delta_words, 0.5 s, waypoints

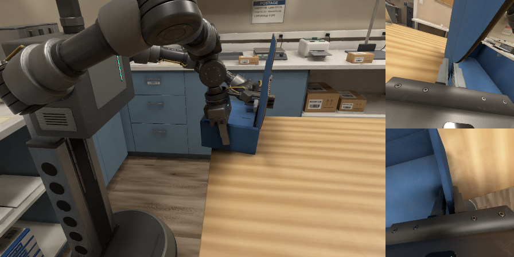R 88 368 629, 20 98 -5, -25 0 -97, 16. L 226 353 810, -29 0 -96, -95 -7 29, 8. Base. Camera 413, -2 46 89, 100 4 0

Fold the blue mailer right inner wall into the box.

R down 2 tipaway 0 close 10 L down 1 tipaway 0 close 2
